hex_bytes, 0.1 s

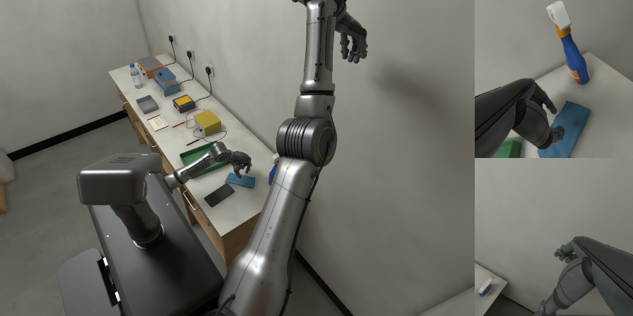R 258 411 731, 0 100 0, 83 0 56, 114, tips 18 -13 147, 25 124 148, 5 125 149, -15 125 145, -33 123 122. L -2 1131 905, 4 100 -7, -75 -1 -66, 16, tips 19 -31 147, 19 -78 148, 8 -52 89, -12 -48 78, -25 -47 71. Camera 2038, -2 74 67, 100 3 0

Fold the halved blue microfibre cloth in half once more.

80080080080080080000080080080080080080080080080080080080080080080080C81180F81F7E771ED50800800800800800800800800800800800800800800800
